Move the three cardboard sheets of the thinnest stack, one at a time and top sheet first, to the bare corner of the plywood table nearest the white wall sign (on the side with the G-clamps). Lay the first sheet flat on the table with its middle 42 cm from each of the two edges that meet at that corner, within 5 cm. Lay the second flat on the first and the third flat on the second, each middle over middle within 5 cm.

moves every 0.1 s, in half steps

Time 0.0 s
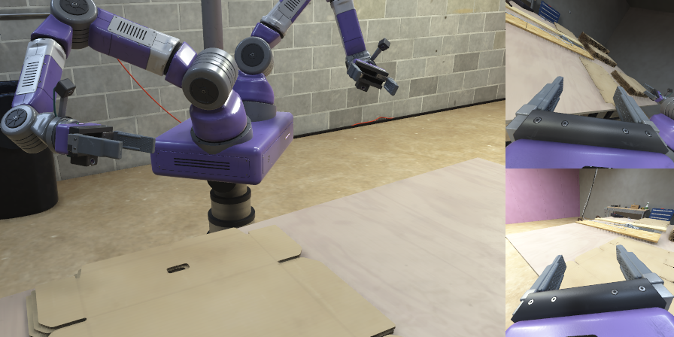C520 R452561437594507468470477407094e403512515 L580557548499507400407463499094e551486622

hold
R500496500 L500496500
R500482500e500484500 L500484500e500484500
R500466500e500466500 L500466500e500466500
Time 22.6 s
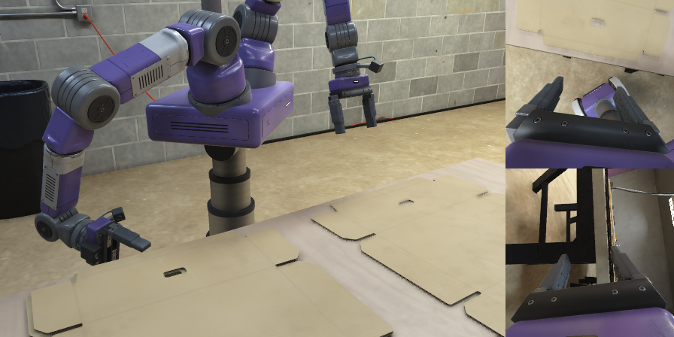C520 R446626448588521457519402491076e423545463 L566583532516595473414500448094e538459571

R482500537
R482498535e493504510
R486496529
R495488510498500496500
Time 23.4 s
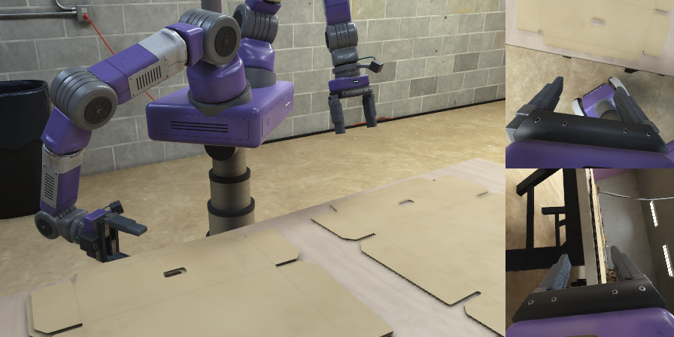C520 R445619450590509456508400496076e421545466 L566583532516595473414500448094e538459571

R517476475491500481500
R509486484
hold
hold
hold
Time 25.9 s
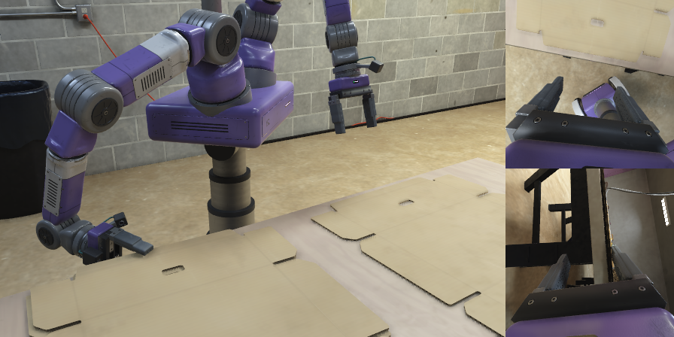C520 R449625443589516457515401493077e424546463 L566583532516595473414500448094e538459571

R484506531
R482506535
R482506537
R482506535
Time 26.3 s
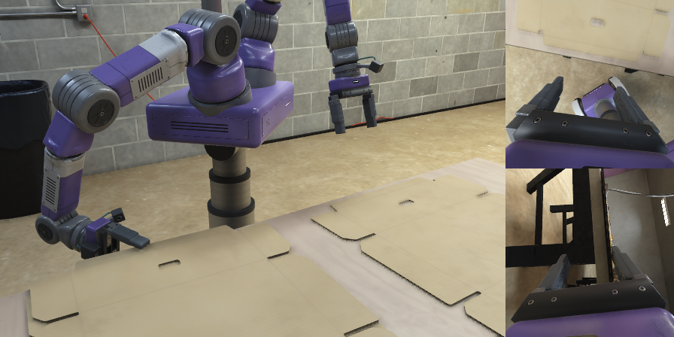C520 R445625449589516457515401493077e422547466 L566583532516595473414500448094e538459571

R484502533
R487498527
R495490510498500498500
R507478490494500492500e504498494
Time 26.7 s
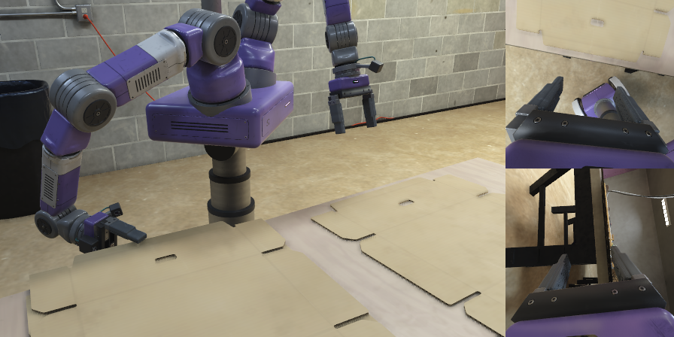C520 R443624454589516457514401493076e420547467 L565583532516595473414500448094e538459571

R515468477493498486500e509500490
R519466473491498483500e509500490
R517470473493500484500
R513476479495500486500
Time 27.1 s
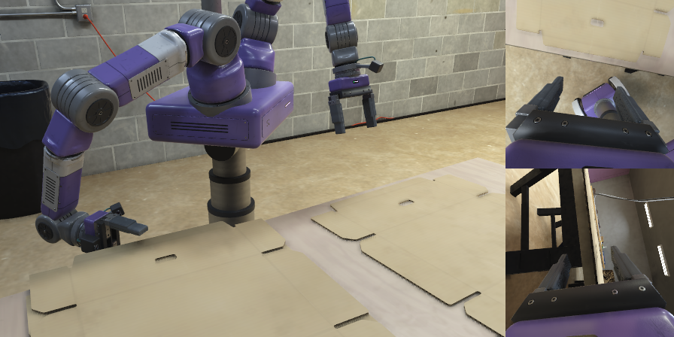C520 R447618449590504457503400498076e422547465 L566583532516595473414500448094e538459571

R507486488
R502496496498500498500
hold
hold
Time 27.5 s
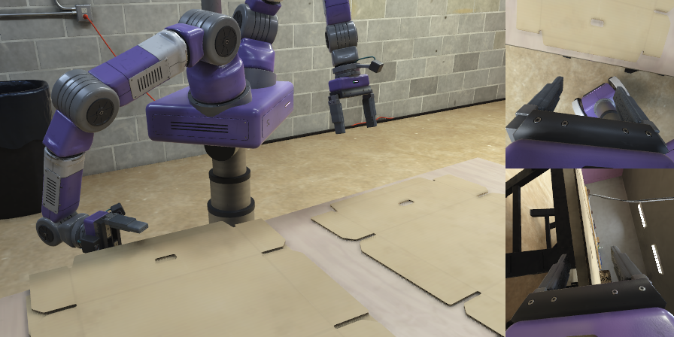C520 R448616447590500457500400500076e422547465 L566583532516595473414500448094e538459571

R500500500500500500460
R500500500500500500460
R500500500500500500460
R500500500500500500460
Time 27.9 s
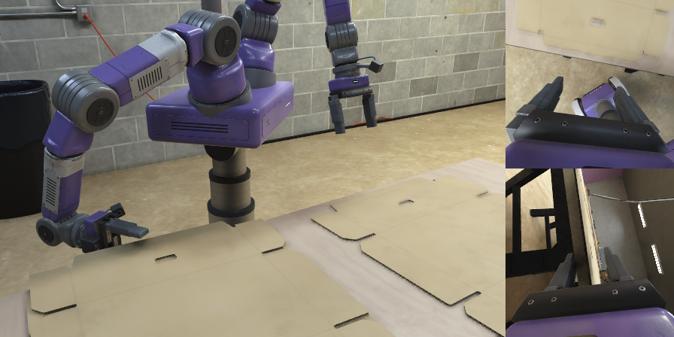C520 R448616447590500457500400500046e422547465 L566583532516595473414500448094e538459571

R500500500500500500460
R500500500500500500461
hold
hold
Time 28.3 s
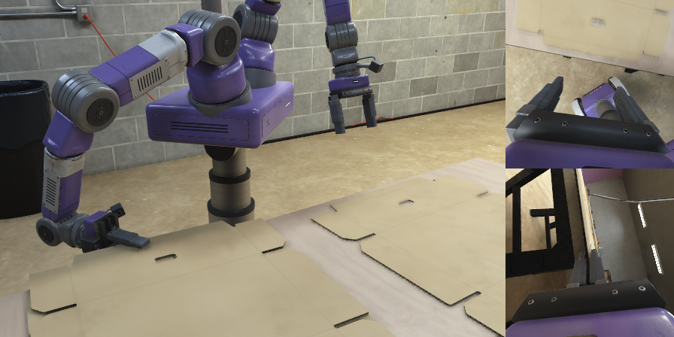C520 R448616447590500457500400500008e422547465 L566583532516595473414500448094e538459571

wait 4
R500492502498500500500
R502482502496500500500e490482503
R502472502492500498500e486472507
R504464502490500497500e486470505
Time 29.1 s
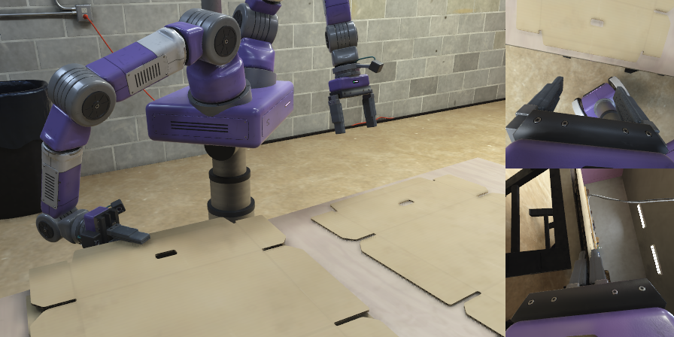C520 R448613447590500457500400501008e421543466 L565583532516595473414500448094e538458571

R504466500490500497500e492478500
R502474500490500497500
R502486502
R500494502494500496500
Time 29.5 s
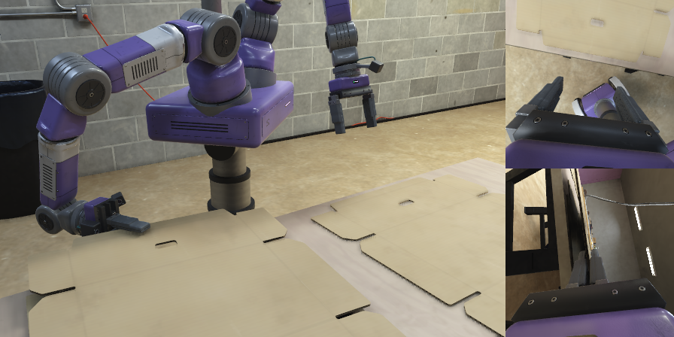C520 R449608448590498457500400505009e420538465 L566583532516595473414500448094e538458571

R500498500494500496500 L500500500
hold
R504498502
R519498511496500496500
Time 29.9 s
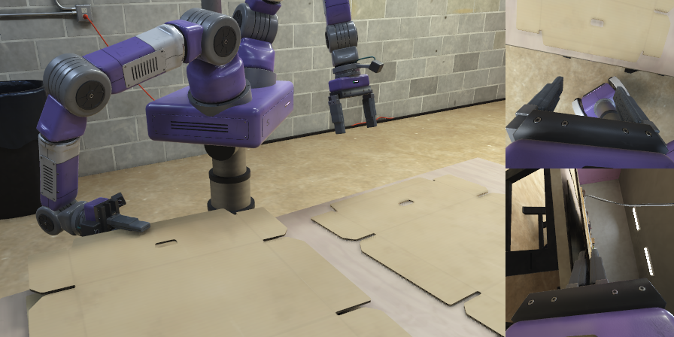C520 R449608448590497457499400506009e419539465 L566583532516595473414500448094e538458571

R539498520
R564500536494496496500
R584500547
R593498553496496496500
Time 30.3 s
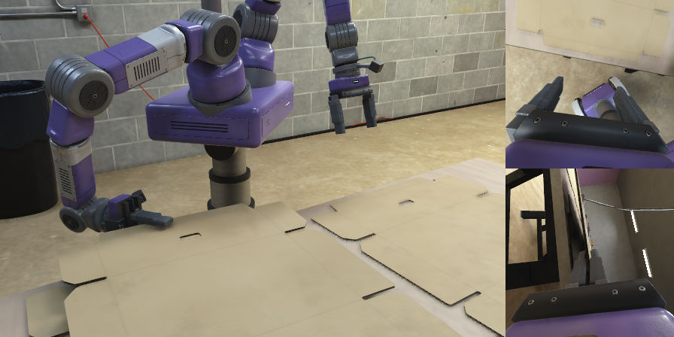C520 R459608453590495458498400507009e422539463 L566583532516595473414500448094e538458571

R595498553496496496500
R595498555496494496500
R595498555496494496500
R593500555496496496500e527532487
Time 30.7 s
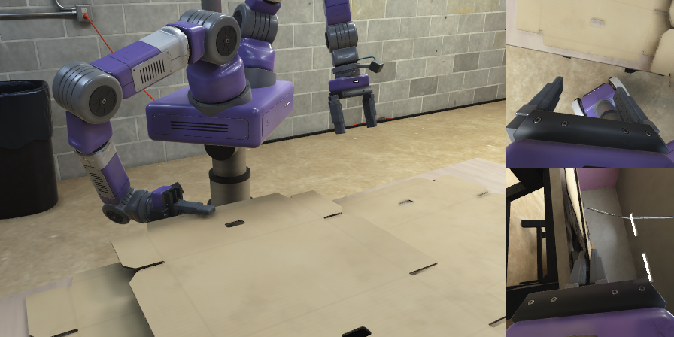C520 R482608466592493460496400508009e426542460 L566583532516595473414500448094e538458571

R595500555494496496500
R595500555
R593498553496496496500
R593498555
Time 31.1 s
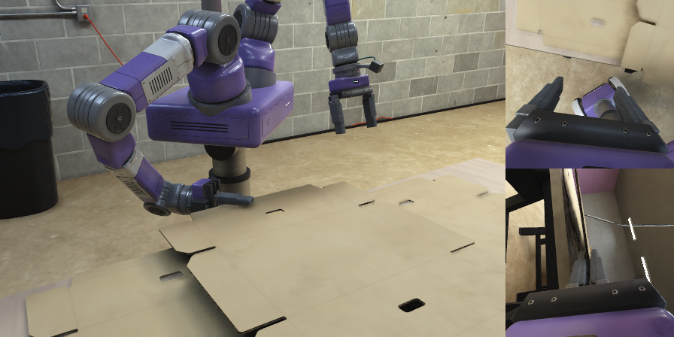C520 R499608477592492462495401509009e432552459 L566583532516595473414500448094e538459571

R593498555
R591498555496498498500
R591500557
R591500557
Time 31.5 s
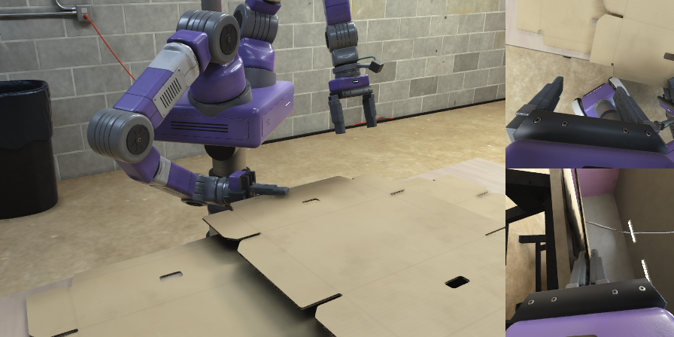C520 R519608489593491463495401509009e439565462 L566583532516595473414500448094e538459571

R591498557498498498500
R591498557
R591498557
R587500557496498498500
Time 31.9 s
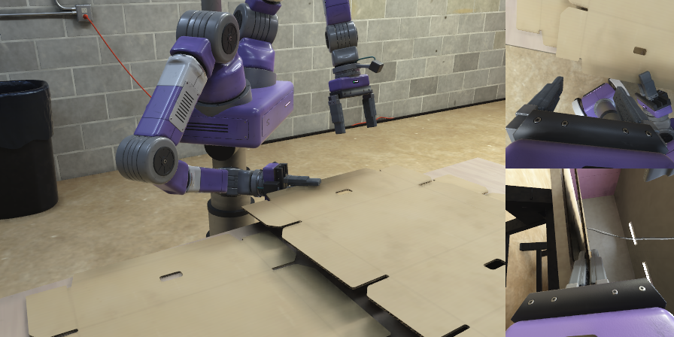C520 R542608503593492464494401509009e449579469 L566583532516595473414500448094e538459571

R579502556
R565502550e556544531
R554502541e586526507
R548504537e637506479
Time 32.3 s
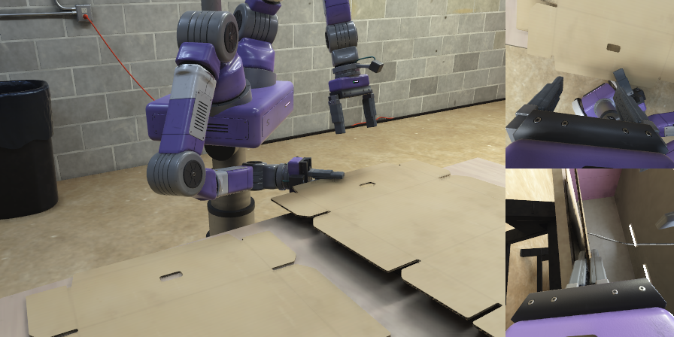C520 R556608513593492464495401509009e463589475 L565583532516595473414500448094e538458571

R546510535502498500500e667490477
R546518535506498502500e663482491
R535524524508498504500e618482502
R519526515508498504500e570486504
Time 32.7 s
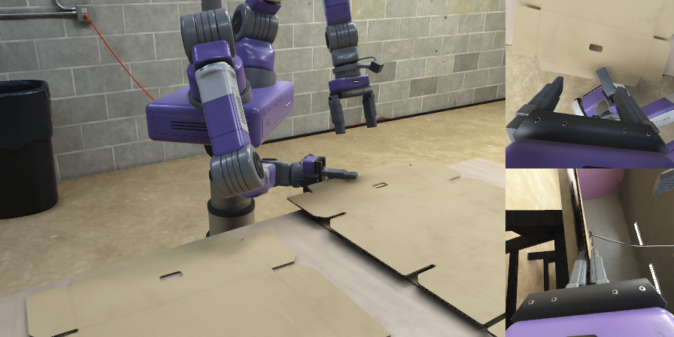C520 R565612520593496463497400504009e494587474 L566584532516595473414500448094e538459571

R508522504504498502500e538490502
R504516502e522492501
R502508500500498500500e510496499
Re504498498
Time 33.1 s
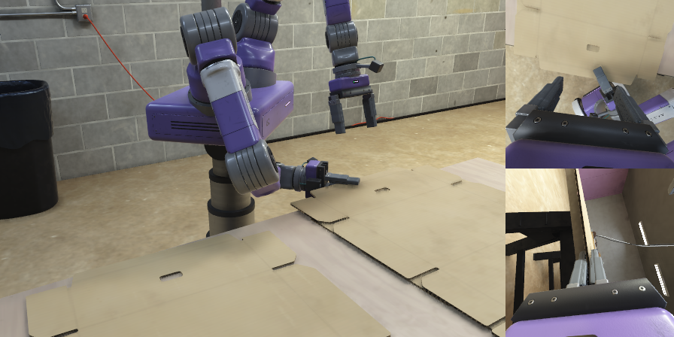C520 R566616521593499464499400501008e500585475 L566583532516595473414500448094e538459571

R498500500500498500500
hold
R500500502502500502540
R502500502502500500540
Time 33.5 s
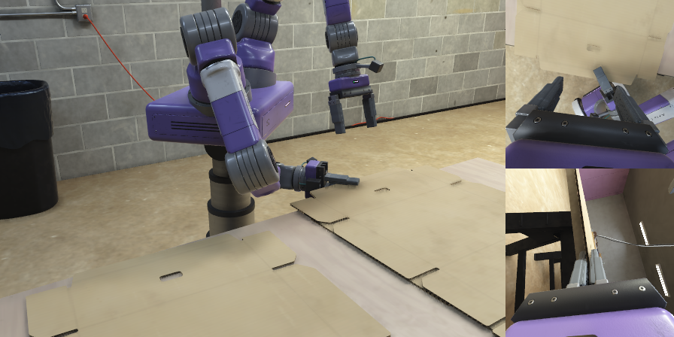C520 R566616520593499464500400501008e500585475 L566583532516595473414500448094e538459571

R500500500500500500540
R500500500500500500540
R500500500500500500540
R500500500500500500540
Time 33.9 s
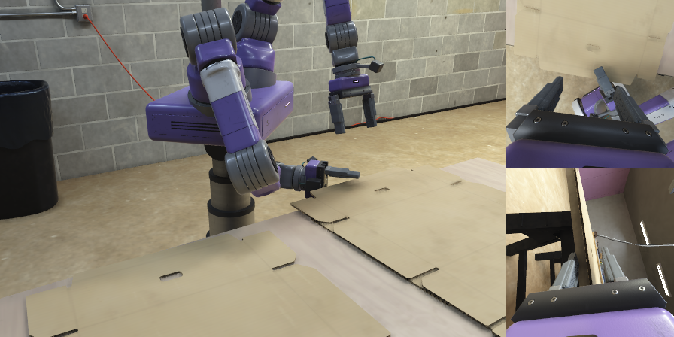C520 R566616521593500464500400500048e500585475 L566583532516595473414500448094e538459571

hold
hold
hold
hold
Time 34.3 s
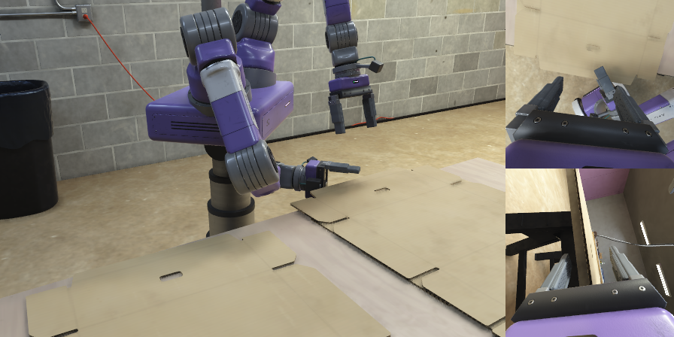C520 R566616521593500464500400500076e500585475 L566583532516595473414500448094e538459571

R498500500
R484500495500496500500
R465500488500494500500
R441500477500492500500
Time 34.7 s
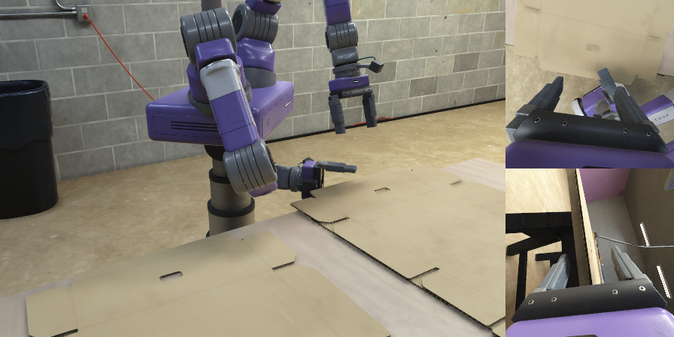C520 R563616520594500466500400500076e499584472 L566583532516595473414500448094e538459571

R426502468500492500500e442482459
R414506457500494500500e400486457 L500504500
R407508451500496500500e376482461 L498512502
R403510447e382474468 L496538506
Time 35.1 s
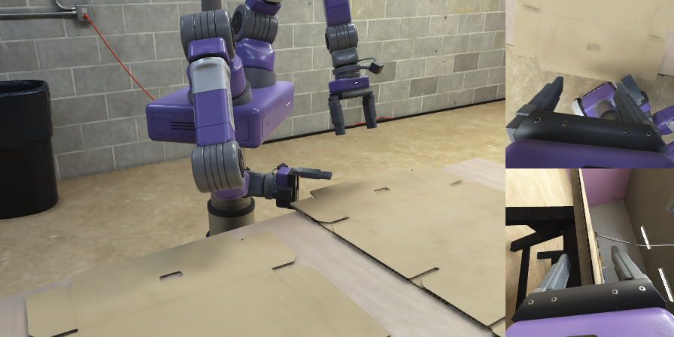C520 R545617511596500470500400500076e480580463 L565585533516595473414500448094e538459569

R403512443e393466474 L493568512
R403514441e393460482 L493588516e499570406
R403514441e409456487 L491594518
R403512443e424456490 L491592518
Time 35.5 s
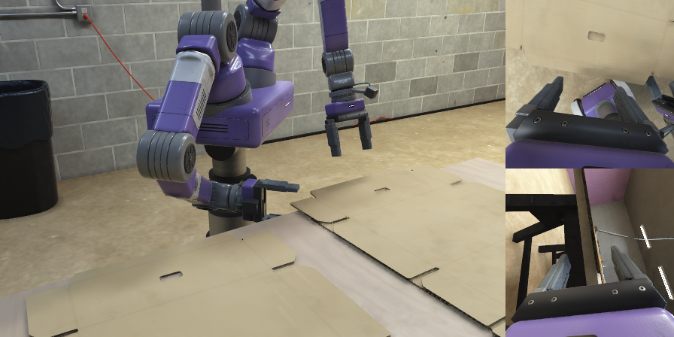C520 R524620498596501471500400500076e458572459 L564602535516595474414500448094e538473551

R403512443e424456496 L493584514
R403512441 L500560502
R401512441e444462503 L504534494
R403510441e437462511 L509512484
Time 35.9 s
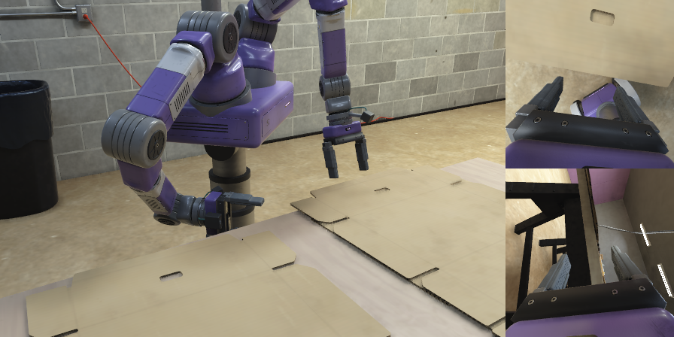C520 R503622486596500471500400500076e444562458 L563615536516595473414500449094e539487542

R403510441500504500500 L513504477
R405506439500508500500 L520500465
R407504437500510500500 L526498457498500498500
R407500435500510500500 L529498453496500498500
